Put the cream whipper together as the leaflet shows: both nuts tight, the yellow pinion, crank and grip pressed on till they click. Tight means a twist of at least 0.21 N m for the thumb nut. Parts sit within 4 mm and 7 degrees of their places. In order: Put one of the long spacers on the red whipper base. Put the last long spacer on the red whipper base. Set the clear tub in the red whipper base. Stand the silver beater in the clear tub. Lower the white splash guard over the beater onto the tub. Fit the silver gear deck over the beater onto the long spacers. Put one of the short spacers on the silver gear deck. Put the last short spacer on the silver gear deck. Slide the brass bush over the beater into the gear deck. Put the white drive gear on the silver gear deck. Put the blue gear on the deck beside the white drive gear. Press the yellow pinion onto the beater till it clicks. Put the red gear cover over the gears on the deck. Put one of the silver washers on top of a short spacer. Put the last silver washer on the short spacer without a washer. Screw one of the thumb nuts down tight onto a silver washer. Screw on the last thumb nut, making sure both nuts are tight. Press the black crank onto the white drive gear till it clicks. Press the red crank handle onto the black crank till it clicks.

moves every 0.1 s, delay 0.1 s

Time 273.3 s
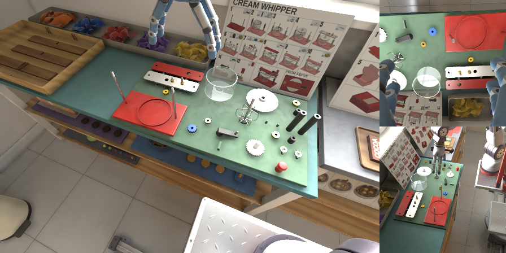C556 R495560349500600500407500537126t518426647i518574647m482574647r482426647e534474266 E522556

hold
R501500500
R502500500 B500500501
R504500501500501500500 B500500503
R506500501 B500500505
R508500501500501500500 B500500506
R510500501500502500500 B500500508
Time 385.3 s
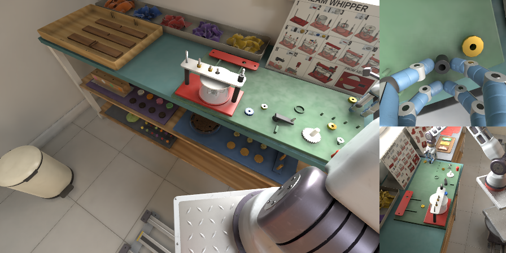C556 R661623354500600500579500562020t518482646i518517646m482507647r482493647e607498308 E495556

Rt500504500i500496500m500497499r500503499
Rt500499500i500496500r500503500
Rt500501500i500498500m500497499r500503499
Rt500505498i500493497m500492496r500508496
Rt500509497i500490496m500487494r500512494
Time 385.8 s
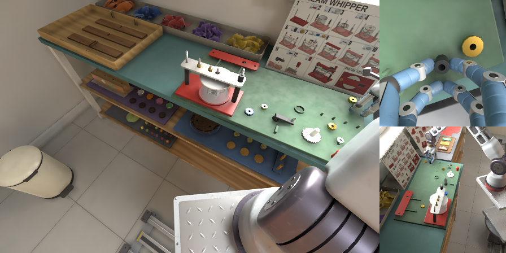C556 R661623354500600500579500562018t518482647i518516647m482507647r482493647e607498308 E495556

Rt500510496i500488495m500486493r500513493
Rr500513494
hold
Ri500488495
hold
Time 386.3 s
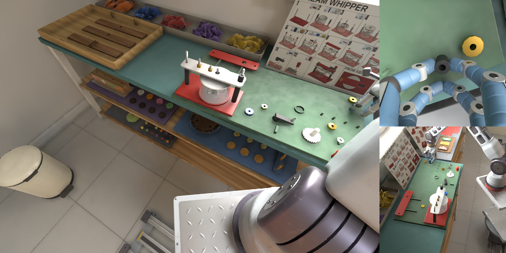C556 R661623354500600500579500562015t518484646i518515646m482505646r482494646e607498308 E495556

hold
R500494500
R500488500
R500486500
R500490500500501501500
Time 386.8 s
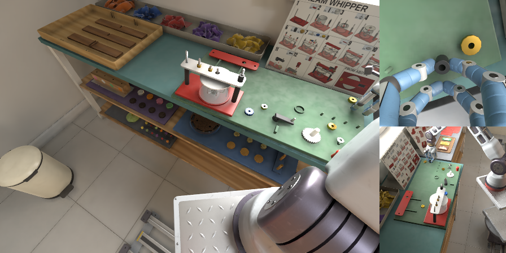C556 R661621354500600500579500562014t518484646i518515646m482505646r482494646e606496307 E495556

R500494500
R500498500500500500500
hold
hold
R499492500
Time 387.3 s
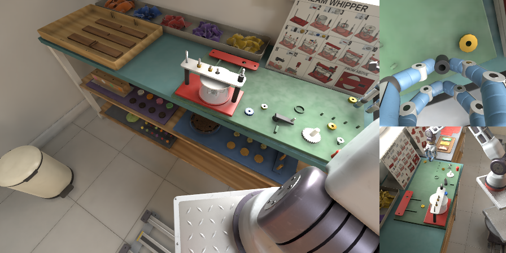C556 R661618354500600500579500561014t518484646i518515646m482505646r482494646e605495306 E495556

R497483501500499500500
R490471503500497500500
R482463505500495500500
R471461507500492500500
R463466509500489501500
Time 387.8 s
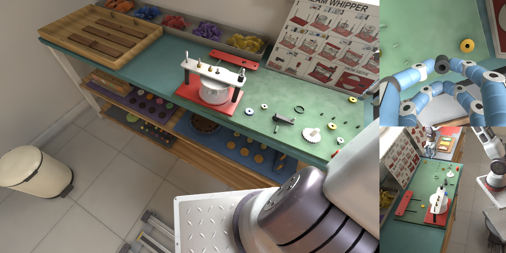C556 R656606355500600500576500564014t518484646i518515646m482505646r482494646e599489303 E495556

R457472511500487501500
R454478511499486500500
R452482512499486500500
R451485513500486501500
R450488513500486501500
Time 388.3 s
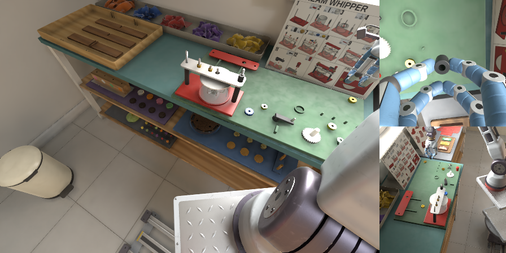C556 R633592361500600500559500581014t518484646i518515646m482505646r482494646e582478299 E495556

R449490513500485500500
R449491514500485500500
R449491514500485501500
R449492513500485501500
R449493512500485501500
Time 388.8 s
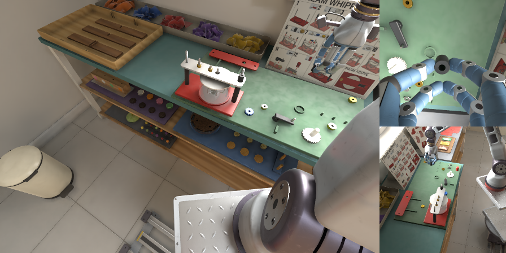C556 R605586368500600500534500594014t518484646i518515646m482505646r482494646e568473297 E495556

R450493512500486501500
R450493513500486501500
R450493513500485501500
R449492514500485501500
R449492514500485500500
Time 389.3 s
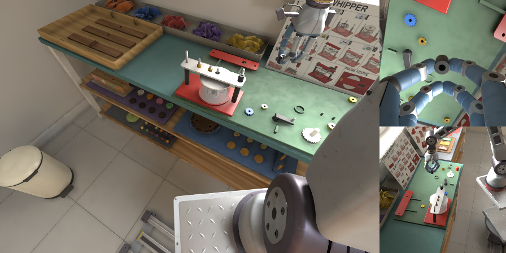C556 R577582375500600500507500600014t518484646i518515646m482505646r482494646e557471296 E495556

R449493514500485500500
R449494513500485501500
R449494513500485501500
R449493513500485501500
R449493514500486501500
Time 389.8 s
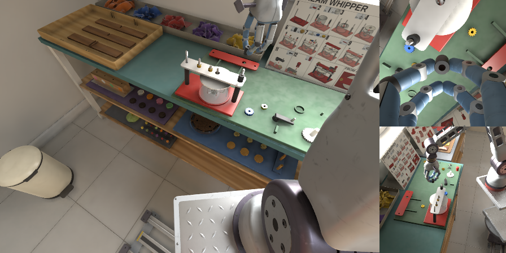C556 R549578382500600499478501598014t518484646i518515646m482505646r482494646e548471299 E495556

R449494513500486501500
R449494512501485501500
R449493512501485501500
R450493512500485500500
R453496512500486500500
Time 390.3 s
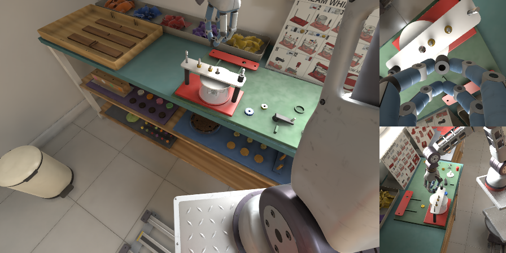C556 R521575389500600500452500588014t518484646i518515646m482505646r482494646e538474304 E495556

R458501511500487501500
R469509508500491501500
R481516505500495500500
R492516502
R499512500
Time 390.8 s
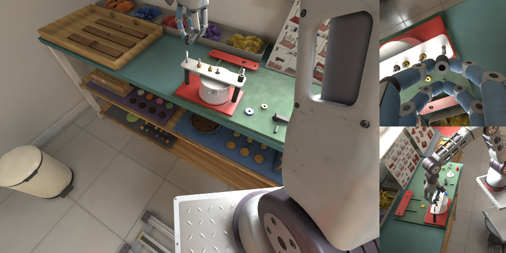C556 R502577394500600500436501577014t518484646i518515646m482505646r482494646e529479311 E495556

R501506500
hold
R500500500
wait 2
R500503500
R500507500
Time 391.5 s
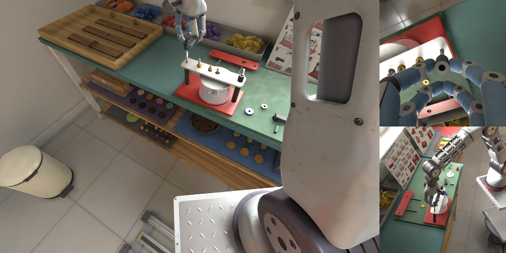C556 R501580394500600500436500577014t518484646i518515646m482505646r482494646e529480312 E495556

R500508500
R500506500
R500505500
R500504500
R500502500
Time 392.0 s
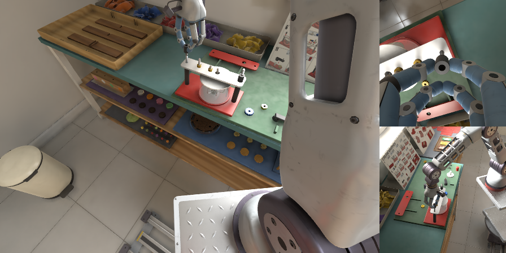C556 R501584394500600500436500577014t518484646i518515646m482505646r482494646e528481313 E495556

hold
hold
R500508500
R500516500
R500521500
R500521500
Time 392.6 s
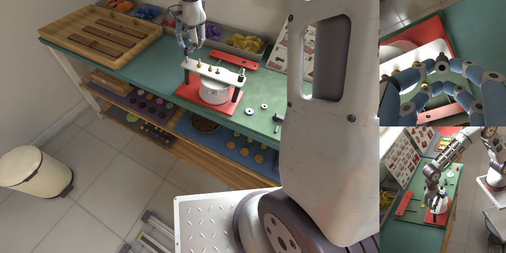C556 R501588394500600500436500577014t518484646i518515646m482505646r482494646e528482314 E495556

R500516500
R500509500
R500504500
R500502500
hold
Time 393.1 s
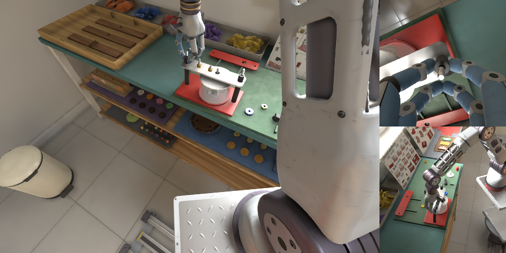C556 R501595394500600500436500577014t518484646i518514646m482505646r482494646e527484317 E495556

hold
Rt500506498i500491497m500490495r500510495
Rt500502499i500497499m500496498r500503498
Rt500499500i500501500m500501500r500499500
R500500500
R500496500t500499500i500501500m500501500
R500491500t500499500m500501500r500499500
R500487500t500497500i500503500m500503500r500497500
R500486500t500493500i500506500m500508500r500492500
R500491500t500491500i500509500m500514500r500486500
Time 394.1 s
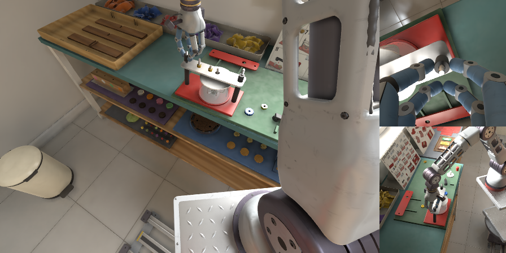C556 R501592394500600500436500577020t518482646i518517646m482508647r482492646e527483316 E495556

Rm500514500r500486500
R500500500t500498500i500504500m500510500
Ri500500501
R500498500t500502500i500500501m500503500r500497500
R501492500
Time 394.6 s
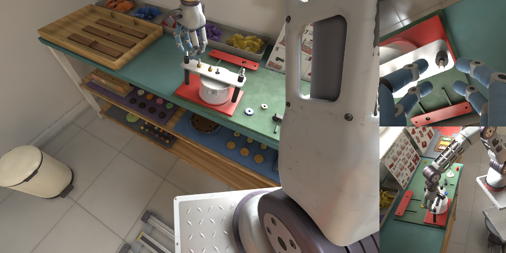C556 R501589394500600500436500577036t518473646i518525646m482523647r482476646e528482315 E495556

R503485499
R510474496500499500500
R519467491500498500500
R530471486500498500500
R539482483500497500500
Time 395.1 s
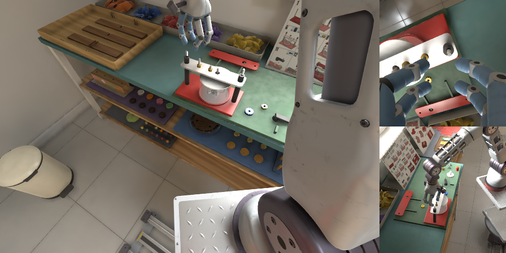C556 R506578392500600500435500576034t518475646i518525647m482525647r482475646e531478309 E495556

R545492481500496500500
R547500481499496500500
R547506481499497500500
R547510480500497499500
R546513480500497499500
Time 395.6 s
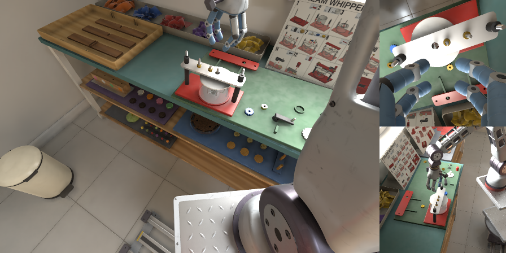C556 R530575382499600500430500571034t518475646i518525647m482525647r482475646e542471298 E495556

R545515481500496500500
R544517481500496500500
R543519480500497499500
R541523482499497499500
R539526484499497499500
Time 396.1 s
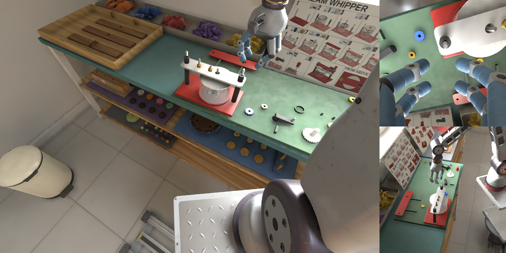C556 R554584371499600500425499567034t518475646i518525647m482525647r482475646e550469293 E495556

R536532486500498499500
R532536487500498499500
R525541489500498500500
R518542492
R511538495500499499500
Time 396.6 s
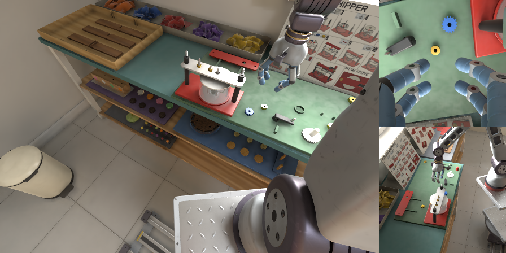C556 R572602364499600500422500563034t518475646i518525647m482525647r482475646e558472299 E495556

R505531498
R501521500
R500513500
R500506500
hold
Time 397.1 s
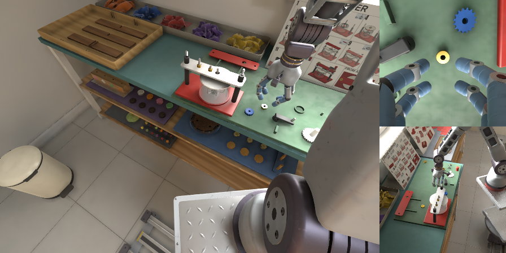C556 R576617363500600499422500562034t518475646i518525647m482525647r482475646e561478309 E495556

hold
R500505500
R500510500
R500513500
R500513500
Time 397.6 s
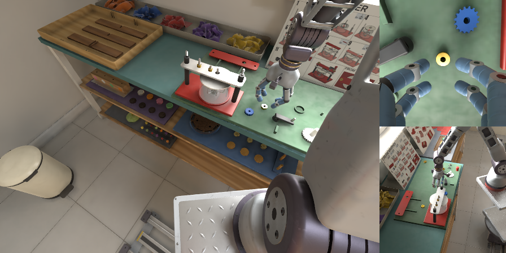C556 R576619363500600499422500562034t518475646i518525647m482525647r482475646e562479311 E495556

R500512500
R500508500
hold
hold
hold
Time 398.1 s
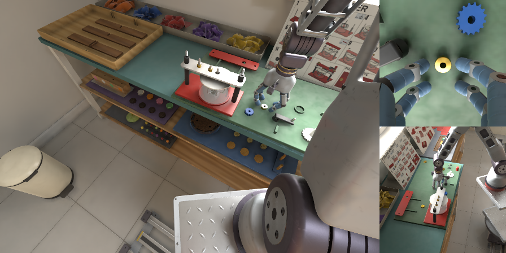C556 R576624363500600499422500562034t518475646i518525647m482525647r482475646e563481315 E495556

Rt500502501i500496500m500496500r500503500
Rt500504501i500494500m500495500r500505500
Rt500504500i500494500m500495500
Rt500506500i500494500m500495500r500505500
Rt500506500i500494500m500495500r500505500
Rt500505500i500494500m500495500r500505500
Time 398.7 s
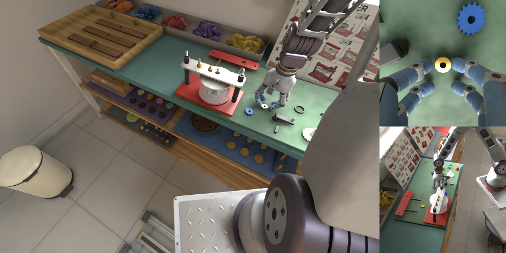C556 R576624363500600500422500562021t518481647i518518647m482519647r482480646e563481315 E495556

Ri500499499m500495500r500505500
Rt500500499i500499499m500495500r500505500
Rm500495500r500505500
Rm500495500r500505500
Rm500495500r500505500
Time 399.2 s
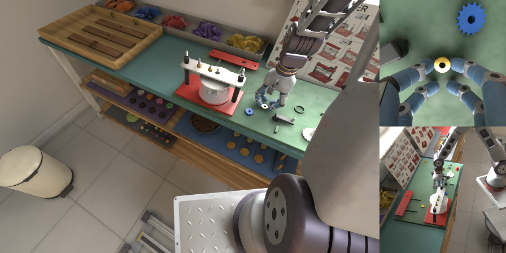C556 R576624363500600500422500562020t518482647i518518647m482512647r482488647e563481315 E495556

Rm500495500r500505500
Rm500495500r500505500
Rm500498500r500503500
Rt500504499i500493498m500495498r500504498
Rt500507498i500488496m500490495r500509495
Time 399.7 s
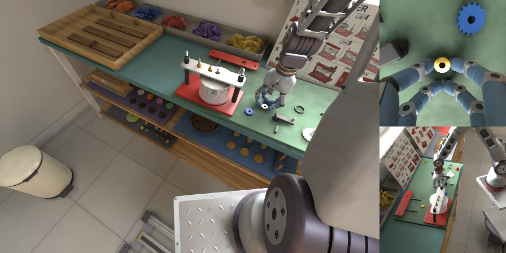C556 R576624363500600500422500562020t518482646i518518647m482507647r482493647e563481315 E495556

Rt500509497i500486495m500487493r500512494
Rr500511494
Rt500510497i500487495r500512495
Rm500488494
hold
hold
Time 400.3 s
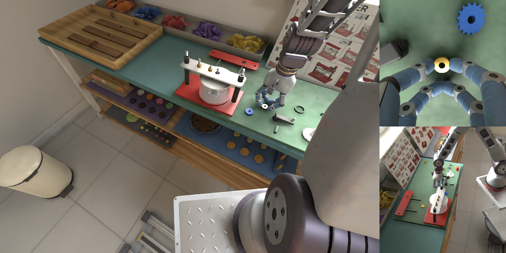C556 R576624363500600500422500562016t518483647i518516647m482505646r482494646e563481315 E495556

R500496500
R499492500
R499491500
R500492500
hold
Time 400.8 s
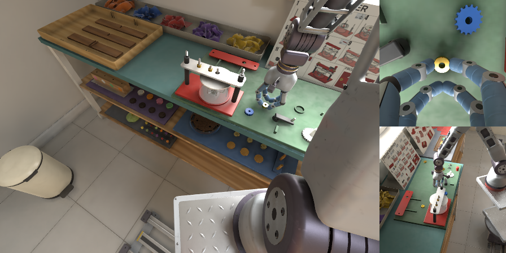C556 R575622363500600500422500562016t518483647i518516647m482505646r482494646e562480313 E495556

hold
hold
R500492500
R499482500
R496467501500498500500
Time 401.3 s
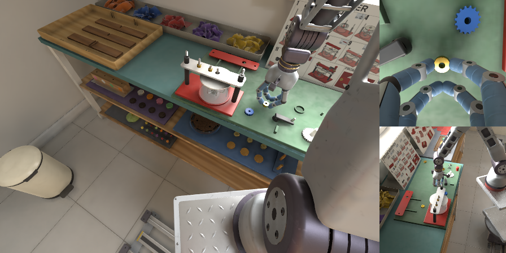C556 R575619363500600500422500562016t518483647i518516647m482505646r482494646e562479311 E495556

R493456503500496501500
R488450505500494501500
R483451506499491500500
R476455508499487500500
R470460510499484501500
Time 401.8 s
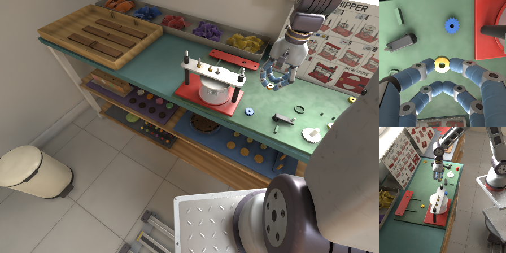C556 R570597364500600499416500555016t518483647i518516647m482505646r482494646e556470296 E495556

R467467512499482501500
R466473512499482500500
R465479513499482500500
R465484513499482501500
R465488513499482501500
